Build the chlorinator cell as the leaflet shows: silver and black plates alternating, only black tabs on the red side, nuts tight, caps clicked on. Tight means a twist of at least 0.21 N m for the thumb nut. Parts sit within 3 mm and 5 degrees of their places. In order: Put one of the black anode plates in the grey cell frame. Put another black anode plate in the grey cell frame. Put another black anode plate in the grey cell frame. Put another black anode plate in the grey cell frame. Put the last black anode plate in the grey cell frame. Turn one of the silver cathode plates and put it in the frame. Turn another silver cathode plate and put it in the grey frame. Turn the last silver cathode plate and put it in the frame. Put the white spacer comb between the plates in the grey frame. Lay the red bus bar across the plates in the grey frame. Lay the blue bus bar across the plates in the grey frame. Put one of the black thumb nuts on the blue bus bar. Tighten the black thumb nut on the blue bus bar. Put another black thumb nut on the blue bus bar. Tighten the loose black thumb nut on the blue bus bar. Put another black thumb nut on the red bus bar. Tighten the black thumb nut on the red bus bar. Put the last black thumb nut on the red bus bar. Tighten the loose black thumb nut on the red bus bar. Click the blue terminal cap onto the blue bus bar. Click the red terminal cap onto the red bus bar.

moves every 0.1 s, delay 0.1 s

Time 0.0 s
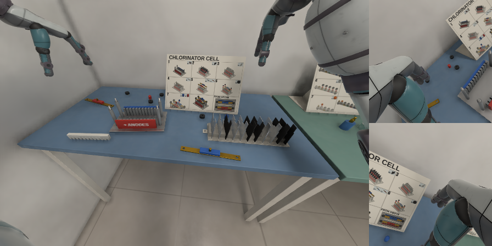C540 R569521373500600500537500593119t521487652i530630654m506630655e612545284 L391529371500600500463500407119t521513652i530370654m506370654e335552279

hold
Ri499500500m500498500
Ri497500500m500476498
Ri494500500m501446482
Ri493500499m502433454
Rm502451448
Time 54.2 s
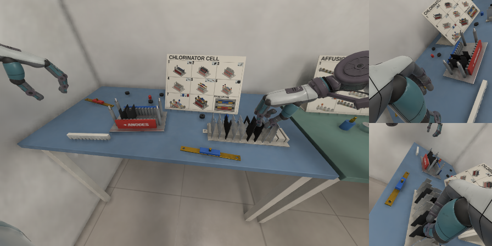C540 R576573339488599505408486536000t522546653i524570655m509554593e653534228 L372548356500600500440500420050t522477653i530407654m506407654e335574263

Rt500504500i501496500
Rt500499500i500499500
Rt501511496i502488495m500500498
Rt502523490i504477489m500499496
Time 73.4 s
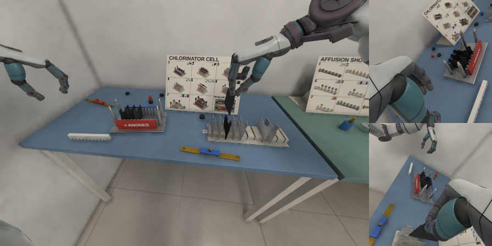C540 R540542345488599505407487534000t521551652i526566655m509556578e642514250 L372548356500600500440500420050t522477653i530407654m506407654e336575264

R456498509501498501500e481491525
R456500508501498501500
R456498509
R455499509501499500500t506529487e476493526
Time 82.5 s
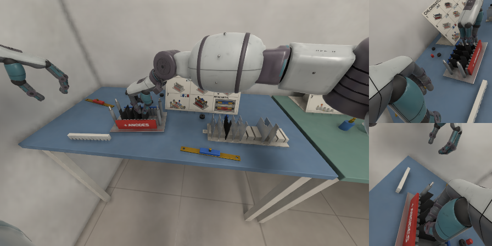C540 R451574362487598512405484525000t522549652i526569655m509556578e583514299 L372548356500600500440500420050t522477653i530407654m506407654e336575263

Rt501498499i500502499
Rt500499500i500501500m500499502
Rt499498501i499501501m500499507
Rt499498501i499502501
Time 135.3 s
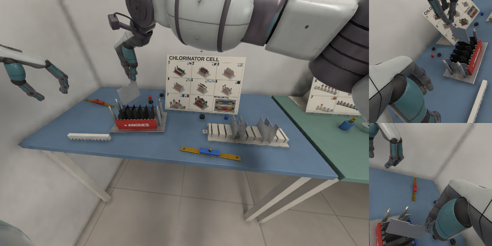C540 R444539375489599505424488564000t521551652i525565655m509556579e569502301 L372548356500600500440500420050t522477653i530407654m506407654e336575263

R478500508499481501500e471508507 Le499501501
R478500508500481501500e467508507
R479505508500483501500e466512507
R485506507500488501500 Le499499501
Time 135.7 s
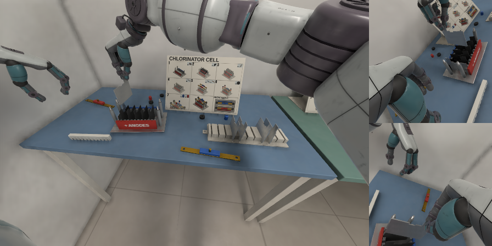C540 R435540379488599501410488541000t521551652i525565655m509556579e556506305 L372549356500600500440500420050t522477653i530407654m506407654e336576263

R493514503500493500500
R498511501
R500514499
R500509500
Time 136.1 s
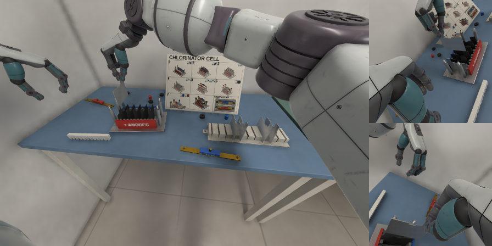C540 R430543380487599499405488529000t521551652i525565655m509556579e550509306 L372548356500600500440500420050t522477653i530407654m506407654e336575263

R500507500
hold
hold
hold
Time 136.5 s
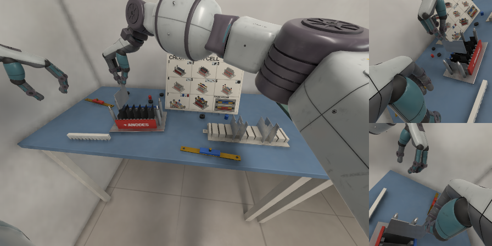C540 R430546380487599499405488530000t521551652i525565655m509556579e550510306 L372548356500600500440500420050t522477653i530407654m506407654e336575263

R500500500
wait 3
R500501500500499500500
R500503501500498500500
R500506501499497501500
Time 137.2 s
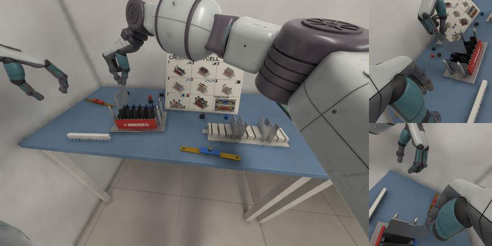C540 R430546380487599499405488529000t521551652i525565655m509556579e550510306 L372548356500600500440500420050t522477653i530407654m506407654e336575263

R500508501499496501500
R500509500500496500500t508530486i506469484
R499510499500497500500
R499510499
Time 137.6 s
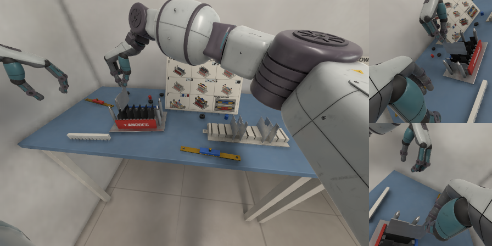C540 R430550380486599498404487525000t521551652i525565655m509556579e549514307 L372548356500600500440500420050t522477653i530407654m506407654e335575263

R500510500
R501510501
R501511501
R500511500e502503500
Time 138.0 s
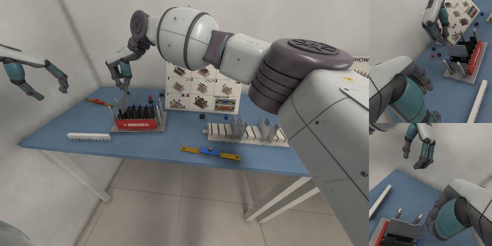C540 R430554380486599498404487524000t521551652i525565655m509556579e549517307 L372548356500600500440500420050t522477653i530407654m506407654e336575263

R500510499
R500507500
R500505500
hold
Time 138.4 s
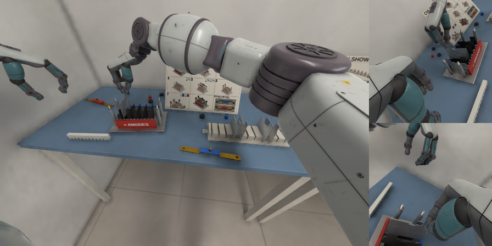C540 R430558380486599498404487524000t521551652i525565655m509556579e550519307 L372547356500600500440500420050t522477653i530407654m506407654e335575263

hold
hold
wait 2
R500500501
R500501501
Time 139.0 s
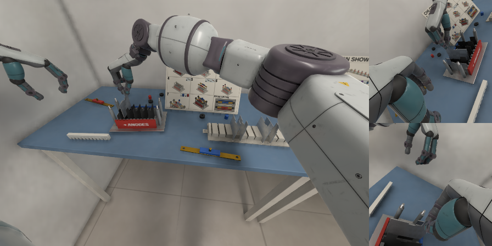C540 R430558380486599498404487524000t521551652i525565655m509556579e550519307 L372547356500600500440500420050t522477653i530407654m506407654e335575263

R500502501
R500502501
R500503501
R500503500
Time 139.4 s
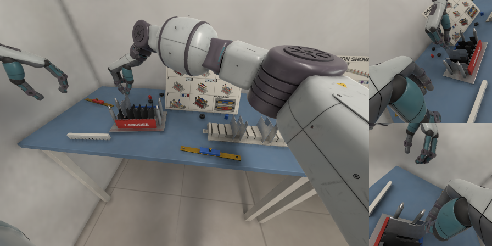C540 R430559381486599498404487524000t521551652i525565655m509556579e550520307 L372547356500600500440500420050t522477653i530407654m506407654e335575263

R500503500
R500503500
R500505500
R500506500
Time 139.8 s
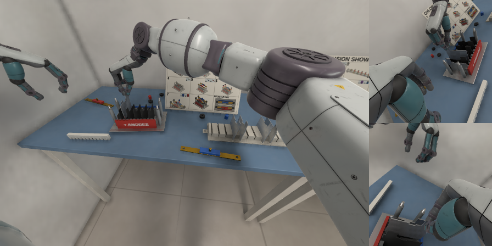C540 R430561381486599498404487524000t521551652i525565655m509556579e550520308 L372547356500600500440500420050t522477653i530407654m506407654e335575263

R500506500
R500505500
R500505499
R500505499
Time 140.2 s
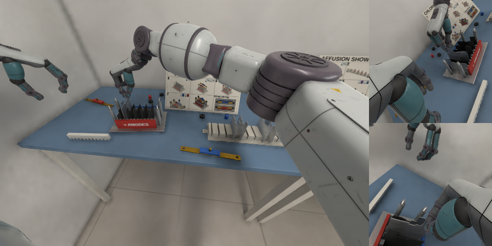C540 R430563381486599498404487524000t521551652i525565655m509556579e550522308 L372547356500600500440500420050t522477653i530407654m506407654e335575263

R500505499
R501505500
R501505500t509530486
R500505501e500499500
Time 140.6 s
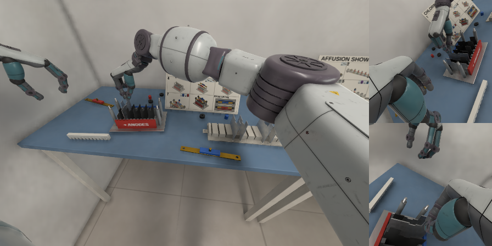C540 R430565380486599498404487524000t522551652i525565655m509556579e550523308 L372547356500600500440500420050t522477653i530407654m506407654e335575263

R500505500
R500505500
R500504500
R500505500
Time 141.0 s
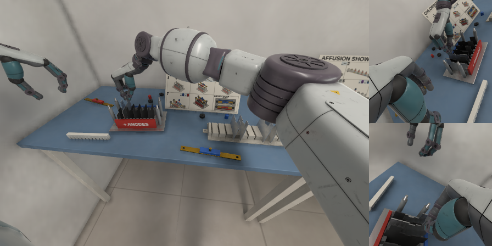C540 R430567380486599498404487524000t522551652i525565655m509556579e551523308 L372547356500600500440500420050t522477653i530407654m506407654e335574263

R500505500
R500505500
R500505500
R499506499
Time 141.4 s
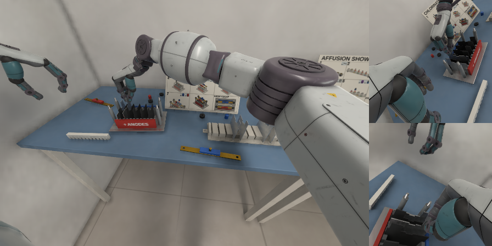C540 R430569380486599498404487524000t522551652i525565655m509556579e551524308 L372547356500600500440500420050t522477653i530407654m506407654e335574263

R499506500
R500505500
R500503500
R500502500
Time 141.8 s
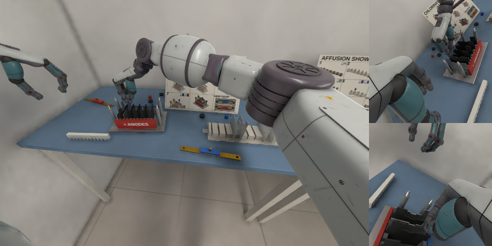C540 R430571380486599498404487524000t522551652i525565655m509556579e551526308 L372547356500600500440500420050t522477653i530407654m506407654e335574263

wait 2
R500499500
hold
Rt507523490i504476489
Rt502508497i501492497
Rt500499500i500501500
hold
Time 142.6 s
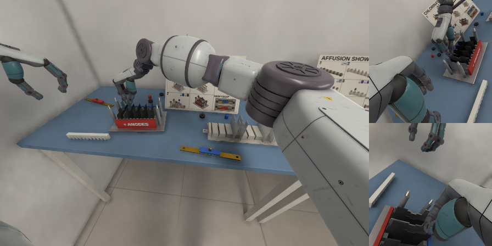C540 R430571380486599498404487524000t521550653i525566655m509556579e551526308 L372547356500600500440500420050t522477653i530407654m506407654e335574263

hold
Rt501500500i500500499
Rt501498500i500502500
Rt501497500i500503500
Rt501497500i500503500
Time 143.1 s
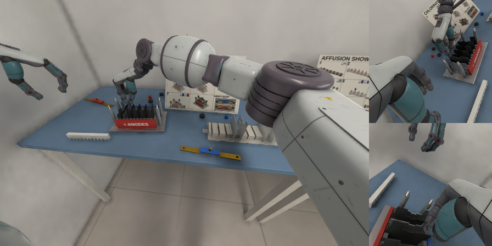C540 R430571380486599498404487524000t522548653i525568655m509556579e551526308 L372547356500600500440500420050t522477653i530407654m506407654e335574263

Rt500498500i499502500m500499503
Ri499502500m500499507
Rt499499500m500500507
Rm500497506
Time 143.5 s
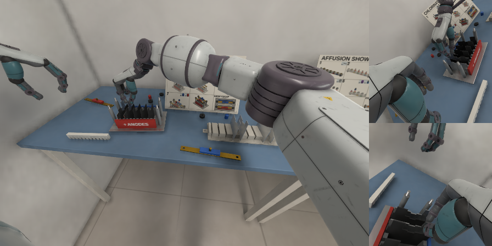C540 R430571380486599498404487524000t522545653i525571655m509555582e551526308 L372547356500600500440500420050t522477653i530407654m506407654e335574263

Rm500499507
Rm500500506
R500499500
R500491500
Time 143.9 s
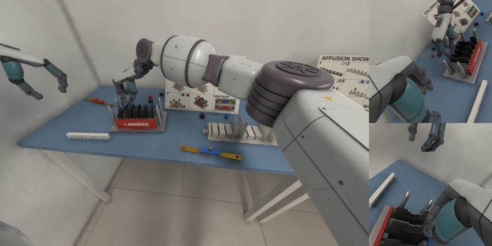C540 R430571380486599498404487524000t521544653i524572655m509554591e551526308 L372547356500600500440500420050t522477653i530407654m506407654e335574263

R500481500m500500501
R501468500500501500500e499479498
R503462499500503500500
R512467497500509500500
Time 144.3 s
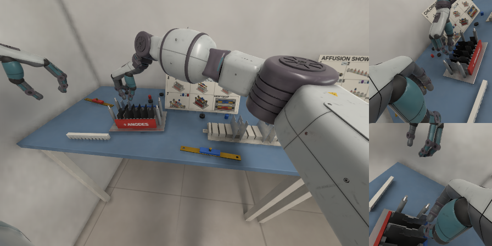C540 R430565380486599498404487524000t521544653i524572655m509554592e550523308 L372547356500600500440500420050t522477653i530407654m506407654e335575263

R520482493500515499500
R526492492500518499500e539466489
R526498491500518500500
R526501491500519500500e534473487
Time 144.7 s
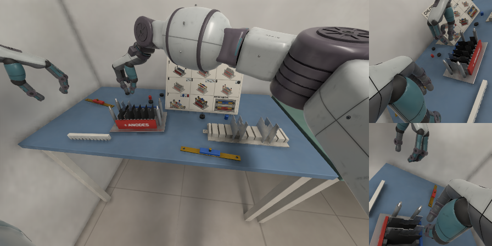C540 R437556379487599501410488541000t521544653i524572655m509554593e561510305 L372548356500600500440500420050t522477653i530407654m506407654e335575263

R525499491500519500500e530478487 Le500499500
R525499490500518500500
R525503491500518499500
R523497493500519500500
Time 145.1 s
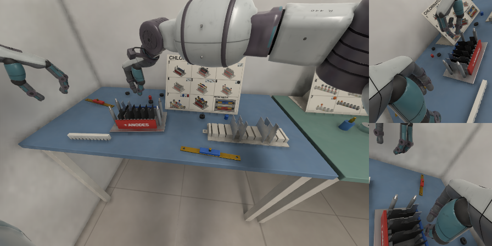C540 R448556375488599504424488563000t521544653i524572655m509554593e573500300 L372548356500600500440500420050t522477653i530407654m506407654e335575263

R523500491500519500500
R524500491500519499500e512478487
R524500491500519499500e513489490
R525501492499519499500
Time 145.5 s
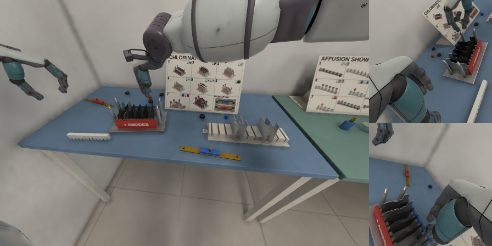C540 R457556372489599508443488581000t521544653i524572655m509554593e579488293 L372547356500600500440500420050t522477653i530407654m506407654e336575263

R525502492499519499500e512498494
R525500493499519499500e513502496
R525500492499519499500
R525500492500519498500
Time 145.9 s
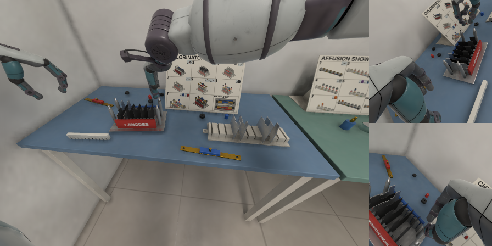C540 R468556368492599509467488594000t521544653i524572655m509554593e585487290 L372547356500600500440500420050t522477653i530407654m506407654e335574263

R524500492500519498500e506499497
R523501492499519499500e508509500
R523501493499519499500
R524502492499519498500
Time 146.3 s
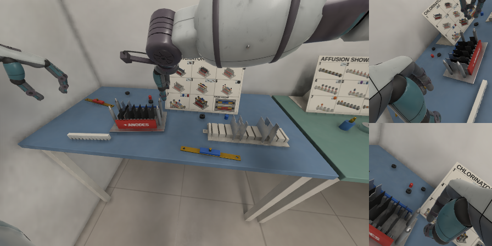C540 R478556365495599511493489599000t521544653i524572655m509554593e589487288 L372548356500600500440500420050t522477653i530407654m506407654e336575263

R523499491499519498500
R523500490498519499500
R524500492498519499500e502502500
R525501493499518499500e504511503
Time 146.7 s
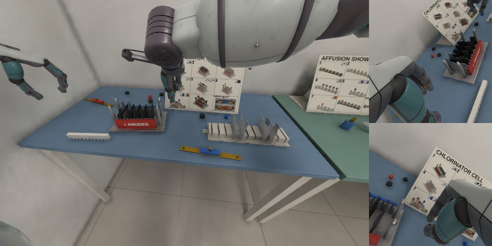C540 R488555362498599511520489597000t521544653i524572655m509554593e590484287 L372547356500600500440500420050t522477653i530407654m506407654e335574263

R525502493499518499500
R525501492499519499500
R524500492498519498500
R524500491498519498500
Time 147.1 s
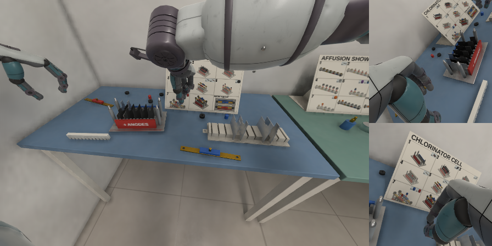C540 R499556358501599511545490589000t521544653i524572655m509554593e593487286 L372547356500600500440500420050t522477653i530407654m506407654e335574263

R525501492498519499500
R525502493498520499500e500497499
R525502493498519499500
R523501493498519499500e497488496
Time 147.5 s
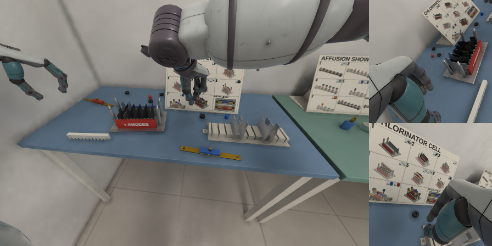C540 R509556355504600509567491574000t521544653i524572655m509554593e593486286 L372547356500600500440500420050t522477653i530407654m506407654e335575263

R523500493498519499500
R524499492499519499500
R524501491499519500500e503499498
R525502492498519500500
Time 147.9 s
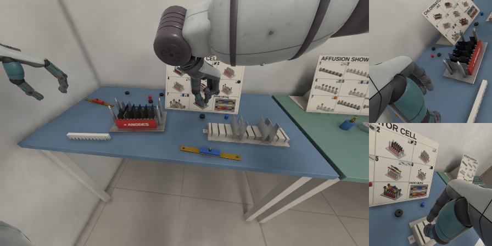C540 R519556352506600507584491553000t521544653i524572655m509554593e594484284 L372547356500600500440500420050t522477653i530407654m506407654e336575263

R524501492498519500500
R524502493498519500500e504501498
R524502493498519500500e501492495
R524501493498519500500e498484492
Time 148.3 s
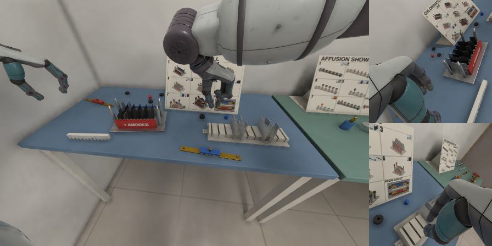C540 R529556349507600504595492529000t521544653i524572655m509554593e596484283 L372548356500600500440500420050t522477653i530407654m506407654e335575263

R524500493498519500500e496479490
R524500493499519500500e496480490
R524499492499519500500
R525500492499519500500e502488492
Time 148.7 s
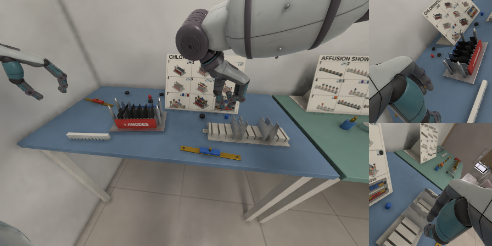C540 R539556346507600501600493502000t521544653i524572655m509554593e596476279 L372547356500600500440500420050t522477653i530407654m506407654e335574263

R526502492499518500500e500485491
R524508493499517500500
R521516493499516500500
R514521496499510500500e505510503
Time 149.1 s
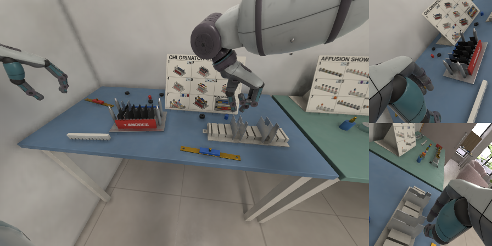C540 R550558342506600499597494477000t521544653i524572655m509554593e597473276 L372548356500600500440500420050t522477653i530407654m506407654e336575263

R506520499
R500513500
hold
hold
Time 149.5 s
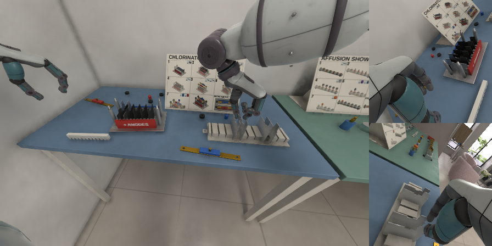C540 R553565341506600498595493468000t521544653i524572655m509554593e599476277 L372547356500600500440500420050t522477653i530407654m506407654e335575263

hold
hold
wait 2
R500501500
R500503500
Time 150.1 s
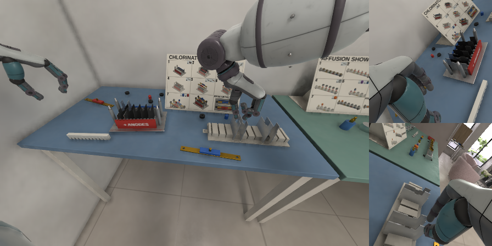C540 R553565341506600498595493468000t521544653i524572655m509554593e599476277 L372547356500600500440500420050t522477653i530407654m506407654e335575263

R500506500
R499506501
R499506500
R500505500
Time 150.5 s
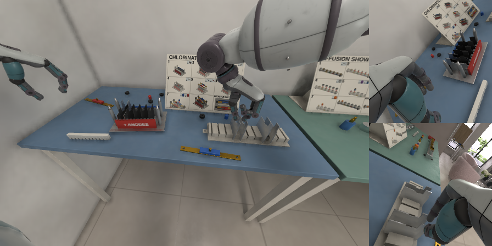C540 R553567341506600498595493468000t521544653i524572655m509554593e599477278 L372547356500600500440500420050t522477653i530407654m506407654e335575263

R500506499
R500506500
R499507500
R499507500
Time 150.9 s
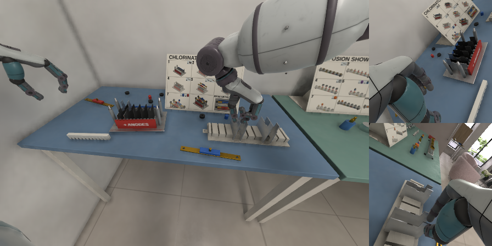C540 R553570341506600498595493468000t521544653i524572655m509554593e599479278 L372547356500600500440500420050t522477653i530407654m506407654e335575263

R500506500
R500506500
hold
hold
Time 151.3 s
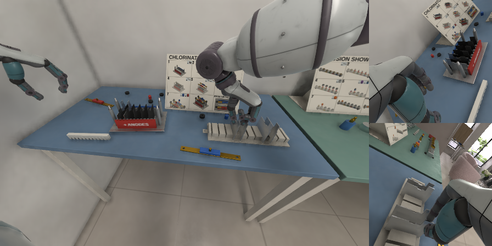C540 R553573341506600497595493468000t521544653i524572655m509554593e599480279 L372547356500600500440500420050t522477653i530407654m506407654e335575263

hold
Ri500499500
Rt500503500i500496500
hold
Rt500504500i500495500
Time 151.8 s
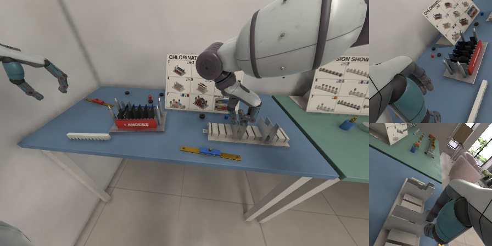C540 R553573341506600498595493468000t521545653i524570655m509554593e599480279 L372547356500600500440500420050t522477653i530407654m506407654e335575263

Rt500503500i501495500
Rt500503500
Rt500503499i501495498
Rt502516494i503483493m500500497
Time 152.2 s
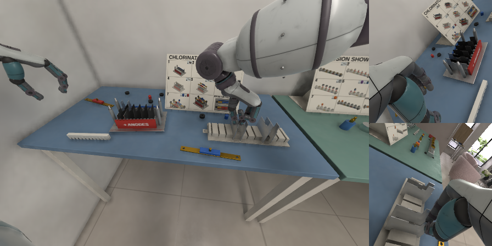C540 R553572341506600498595493468000t521548653i525567656m509554593e599480279 L372547356500600500440500420050t522477653i530407654m506407654e335575263

Rt503527488i505473486m500499496
Rt504531485i506469484
Rm500500496
R500500500t505530486m500500496
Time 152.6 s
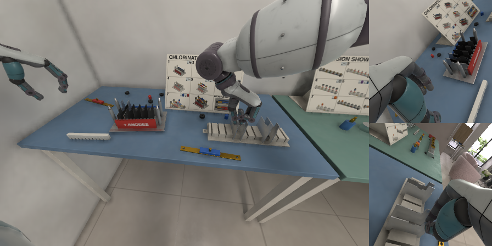C540 R553573341506600498595493468000t521550652i525565654m509553589e599480279 L372547356500600500440500420050t522477653i530407654m506407654e335575263

Rm500500496
Rm500500496
hold
Rm500500496
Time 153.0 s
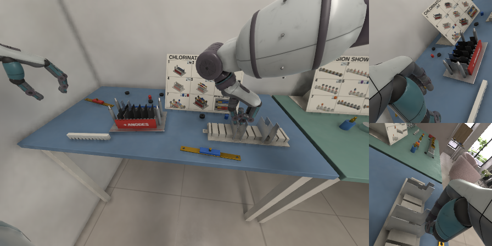C540 R553573341506600498595493468000t521550652i525565654m509554584e599480279 L372547356500600500440500420050t522477653i530407654m506407654e335575263

R500497500
R500494500
R500489500m500501498
R500486499
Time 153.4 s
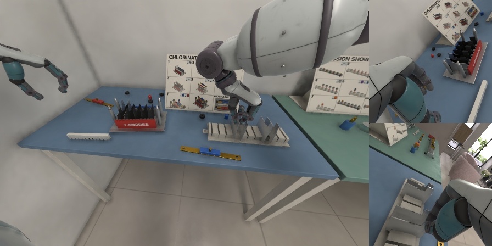C540 R553571341506600498595493468000t521550652i525565654m509554580e599480279 L372547356500600500440500420050t522477653i530407654m506407654e335575263

R499482499e498489495
R499479500
R499470501
R499461501
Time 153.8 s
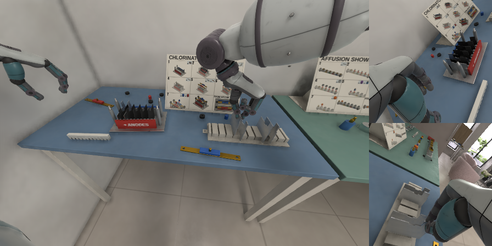C540 R552564341506600498595493468000t521550652i525565654m509555579e599476277 L372548356500600500440500420050t522477653i530407654m506407654e336575263

R499456501e495479488
R498456502500499500500
R491465504500493499500
R483474506500487499500
